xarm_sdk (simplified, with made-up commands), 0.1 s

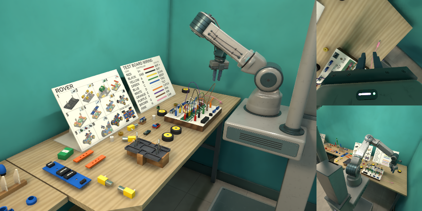R 400 -342 173, 10 -11 -99, -73 -69 1, 21. Base. Camera -73 1168 609, 47 -80 -38, -85 -52 2
arm.set_servo_cartesian([400.2, -342.1, 173.0, 179.6, -8.5, -46.6])
arm.set_gripper_position(164)
base.move(0.0, 0.0, 0.0)

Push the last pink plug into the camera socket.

arm.set_servo_cartesian([389.4, -353.1, 161.6, 179.4, -15.6, -54.1])
